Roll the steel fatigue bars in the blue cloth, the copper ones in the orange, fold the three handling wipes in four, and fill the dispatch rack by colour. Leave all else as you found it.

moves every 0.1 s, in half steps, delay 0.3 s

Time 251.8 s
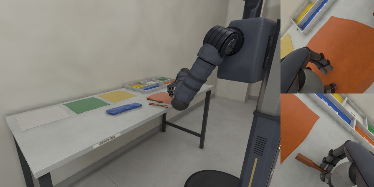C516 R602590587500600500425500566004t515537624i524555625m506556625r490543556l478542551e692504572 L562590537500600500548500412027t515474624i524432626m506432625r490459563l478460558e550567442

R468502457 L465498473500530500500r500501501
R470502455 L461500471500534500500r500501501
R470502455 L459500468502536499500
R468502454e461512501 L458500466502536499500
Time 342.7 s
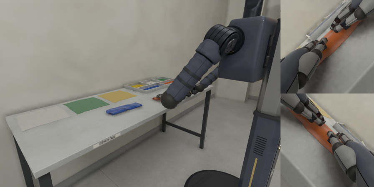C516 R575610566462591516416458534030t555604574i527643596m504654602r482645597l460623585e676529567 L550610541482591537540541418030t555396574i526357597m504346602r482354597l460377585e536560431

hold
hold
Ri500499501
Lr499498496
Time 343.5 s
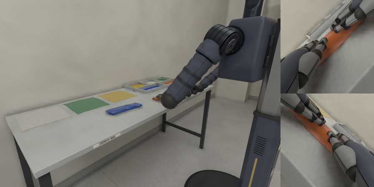C516 R575610566461591516416458534030t555604574i527643597m504653602r482645597l460623585e676529567 L550610541482591537540542418030t555396574i526357597m504347602r483356599l460377585e536560431

R506478495i500501500 L505478496m500502502r500499498
R510482493m500502497 L508480494m500498498r500501501
R512490489m500503496 L512488489m500496496
R514496485m500503496 L514498485
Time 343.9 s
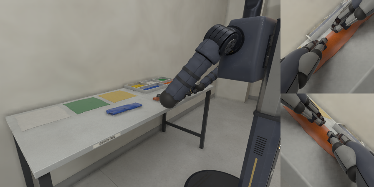C516 R575608565462591516415459534028t555604574i527643597m505650606r482645597l460623585e677527567 L550608541482591537540541418028t555396574i526357597m504350606r482354596l460377585e535559431

R517500483m500502498 L517500483r500500501
R517500485 L519500481
R513500488e507498500 L518500484
R510502490e503498500 L513502490
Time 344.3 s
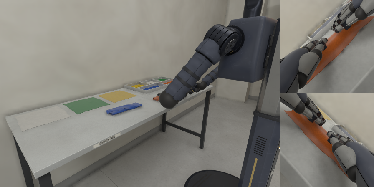C516 R578606563463591516415459534029t555604574i527644597m505652603r482645597l460623585e680525568 L553605539482591536540541418029t555396574i526357597m504347603r482355597l460377585e534559429

R505508494 L506506495
R503514498 L503512498
R502518499 L503518498
R500518497 L502520499
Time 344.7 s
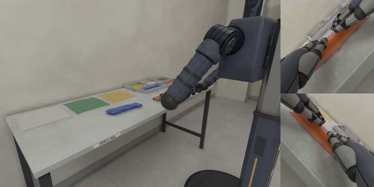C516 R581606560462591516415459534030t555604574i527644597m505653602r482645597l460623585e682525568 L556605536482591536540541418030t555396574i526357597m504347602r482355597l460377585e536560427

R499514498 L499518498e500500503
R500510500 L500510500
R498506501 L497506502
R495502504 L495504504
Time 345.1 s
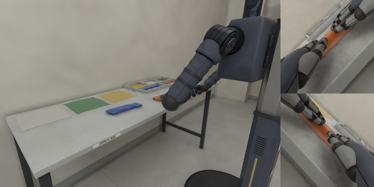C516 R581609560463591516415459534030t555604574i527644597m505653602r482645597l460623585e681528567 L557609535482591536540541418030t555396574i526357597m504347602r482355598l460377585e537561427

R493500508 L492502506
R490502510m499499502r500500501 L490500510m500502502
R487502512 L487500512
R485500513m499498503 L485502513m500503503
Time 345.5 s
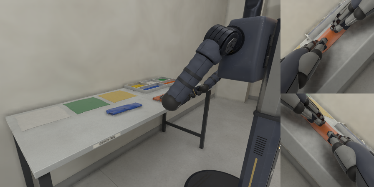C516 R581610560462591516415459534030t555604574i527644597m505654601r482645597l460623585e681529566 L556610535482591537540541418030t555396574i526357597m504345600r482355597l460377585e537561427

R483500515m500497503e484494505 L483502515
R483502517m500497503e481494504 L483500515
R483502517 L483500517m500503503
R481502519m500498502 L481502519
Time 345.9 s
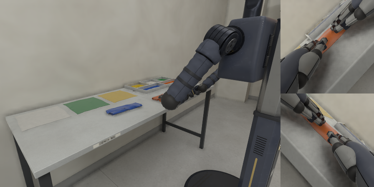C516 R578610563462591516415459534031t555604574i527644597m504655601r482646597l460623585e679529566 L554610538482591537540541418030t555396574i526357597m505346600r482355597l460377585e536560429

R481502519r500500499 L480502517r500501500
R481502519 L480502517
R481502519r500500499 L480502517
R482502516r500500501 L482502516
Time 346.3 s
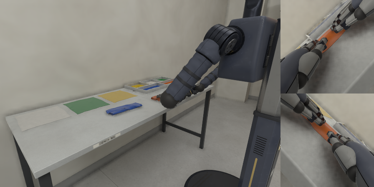C516 R575610566462591516415459534030t555604574i527644597m504654601r482645597l460623585e676528567 L550610541482591537540541418030t555396574i526356597m505347601r482355597l460377585e535559431

R483502515i500500499m500497503r500500501 L483502515m499502503
R487502512m500497503 L487502512
R488502511 L488502511
R492502509i500500499 L492502509
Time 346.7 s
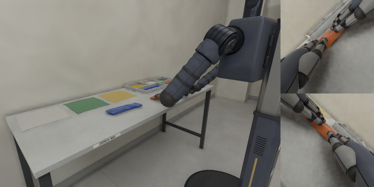C516 R571610570462591516415459534030t555604574i527644597m504654601r482645597l460623585e673529567 L546610545482591537540541418030t555396574i527356596m505347602r482356597l460377585e535558434

R495504506i500500499r500500499 L495502506
Ri500500498 Le495494506
Ri500500498r500499500
Ri500500497r500499500
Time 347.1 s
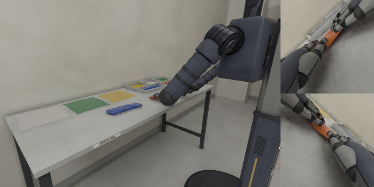C516 R568610572462591516416458534029t555604574i527643598m504653602r482645598l460623585e671529567 L543610547482591537540541418030t555396574i527356597m504346601r482356597l460377585e534558435

Ri500502495
Ri500503493m501498503r500503496 Lm501503504
Ri500501499r499503496
Ri500501501r499503495 Lm501504504
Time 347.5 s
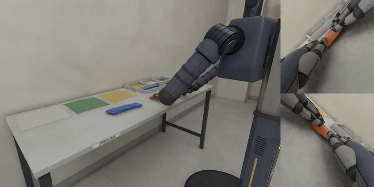C516 R568610573461591516416458534029t555604574i527643598m504653602r483643600l460623585e671529567 L543610548482591537540541418030t555396574i527356597m504346601r482356597l460377585e534557436

Ri500500502m500498503r499504493 L500502500
Ri500499502r499504493
Rr499504493
Rr500502496
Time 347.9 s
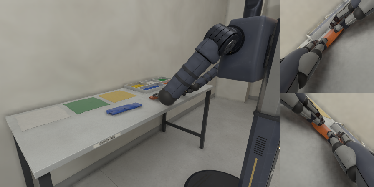C516 R568610573462591516416458534031t555604574i527645594m505654602r483644599l460623585e671529567 L543610548482591537540541418030t555396574i527356597m504346602r482356597l460377585e534557436

Rm500497503r500502498
R500500500e494492505 L500500500m500504505
R502490499m500497502e496484508 L500490500
R500482497m500497502r500499500e500480510 L500480500
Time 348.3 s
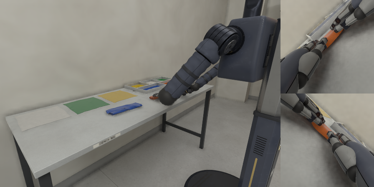C516 R568610573462591516416459534031t555604574i527644596m504654602r482646597l460623585e671529567 L543610548482591537540541418030t555396574i527356597m504346601r482356597l460377585e534557436

R500476500m500497501r500499501e503478510 L500474500
R500470500m500503495r500498502e503476510 L500472500m500498498
R500468500m500504494e503474510 L500470500m500497496
R499472498e499478508 L497472500
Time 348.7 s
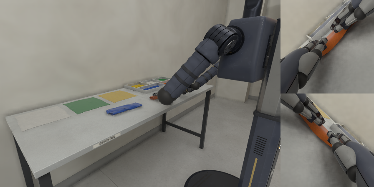C516 R568608572462591516415459534028t555604574i527644596m504649608r482646595l460623585e671526568 L543607547482591537540541418028t555396574i527357597m504350606r482356597l460377585e533557436

R493476498497502500500m500502499 L493474498497500500500
R488476494496504498500m500501500 L486476495496500498500m500499499
R483476487496506495500 L476476488495500496500
R477474485497508492500 L467476482492500496500
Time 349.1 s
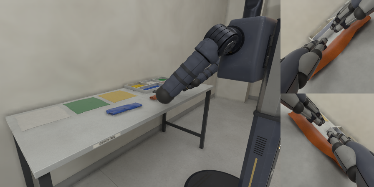C516 R568601572463591516415459534030t555604574i527644596m504653602r482645597l460623585e671522570 L543601547482591536540540418029t555396574i527357597m504347603r482356597l460377585e530555436

R471476481496510491500 L456476478492498496500
R467476479493512490500e445468503 L451476474491498494500
R462476476492514489500e436464500 L444474472488498494500
R459476475492514486500e432464496 L440474470485498493500
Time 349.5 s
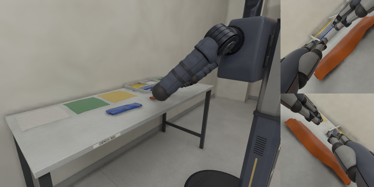C516 R564596570467593515416464540030t555604574i527644596m504653602r482645597l460623585e667516571 L537596544484594532541535416030t555396574i527357597m504347602r482356597l460377585e526551434

R458478474492516486500e431466491 L436476468485498493500
R457478472492516486500 L435478469487500492500
R459480471492516486500 L436480468487500492500e466450478
R458478474490516487500 L435478466485498493500
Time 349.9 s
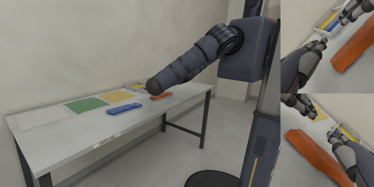C516 R556591565477597512418474551030t555604574i527644596m504653602r482645597l460623585e654509571 L525591537488597523544526414030t555396574i527357597m504347602r482356597l460377585e518543429

R458480474490514487500 L436480468485498493500
R459482475493514488500 L441482471487498492500
R463482477494514489500 L447484472488498494500
R469484481493512490500e455488476 L454484474491498494500
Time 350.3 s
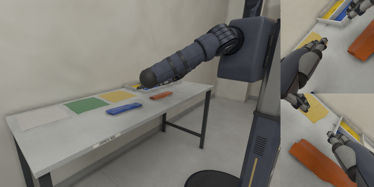C516 R547587558488599507423486562030t555604574i527644596m504653602r482645597l460623585e640504568 L511586530493599512546514412030t555396574i527357597m504347602r482356597l460377585e511532424

R474486485494510492500e462488479 L460486480492498496500
R482490489496508495500e477492485 L471490484493498498500
R491494494 L487496492496500498500
hold
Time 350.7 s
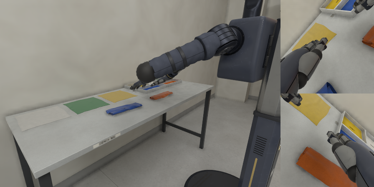C516 R540583554497600502428496570030t555604574i527644596m504653602r482645597l460623585e629501562 L500583524498600504548505412030t555396574i527357597m504347602r482356597l460377585e507525420

hold
L500498500
hold
hold
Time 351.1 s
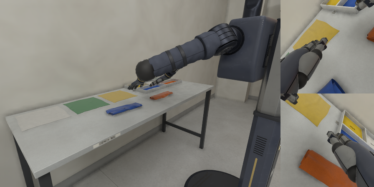C516 R538582552498600501430498572030t555604574i527644596m504653602r482645597l460623585e625500560 L497582522499600502548502412030t555396574i527357597m504347602r482356597l460377585e506523420

Lt507505502i500503503m500501501r500500501
Lt522527516i499513513m501510509r500512510l500505505
Lt518556535i498525521m501526518r503563522l504530518
Lt489582545i498532522m502535520r507597494l513570508
Lt443591534m501533514r507586461l518576475
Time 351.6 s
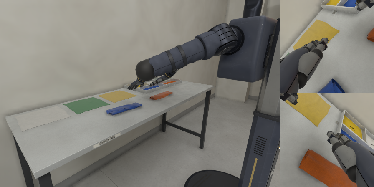C516 R538582552498600502430497572030t555604574i527644596m504653602r482645597l460623585e625500560 L497582522499600502548502412031t559399576i526358599m504347603r482356598l460377585e506523420

Lt447563517i499514507m501523506r507543451l512551459
Lt461534501r502509473l507515466
Lt486513497r500501492l503500487
Lt493505498r500500495l502499495
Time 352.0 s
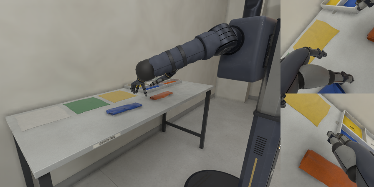C516 R538582552498600502430497572030t555604574i527644596m504653602r482645597l460623585e625500560 L497582522499600502548502412087t542491626i524391623m506386625r490457586l473457583e506523420

Rt508496502i500496504m500499501r500499501 Ll501500498
Rt522473517i499486514m501490509r501483514l500496504 Ll501500499
Rt518444535i498478519m501476517r503437523l504466519 Lt499500500
Rt488418546i497472521m502462520r506404494l514428507
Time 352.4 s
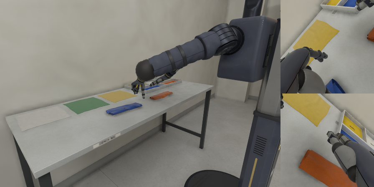C516 R538582552498600502430497572030t555604574i527644596m504653602r482645597l460623585e625500560 L497582522499600502548502412096t516512623i524394624m507394625r490460568l479461560e506523419

Rt443409534i498480513m501464514r507416459l517423475
Rt447438517i499486508r501458448l510451457
Rt461465500i500490504r500490473l507486467
Rt486487497i500495502r501500490l504500487
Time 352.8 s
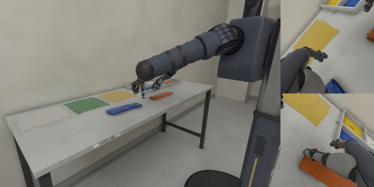C516 R538582552498600502430498572067t568538616i525619618m506622622r491562610l473569602e625500560 L497582522499600502548502412096t515512623i524394624m507394625r490460567l479461559e506523420

Rt493494498r501500496l501501496
B507500505
B521500515
Rt499500500 B537501527
